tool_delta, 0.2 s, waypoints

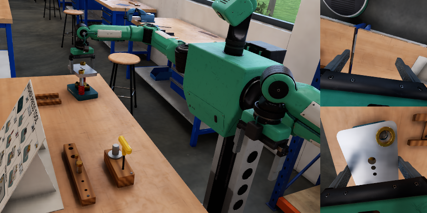R -359 574 1552, 0 100 0, -81 0 -59, 104. L 284 420 618, 0 100 0, 51 0 -86, 110. Base. Camera 1592, 5 43 90, 99 -11 0

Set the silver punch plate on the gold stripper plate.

R500500496500500500490 L500500500500500500500 B500500500
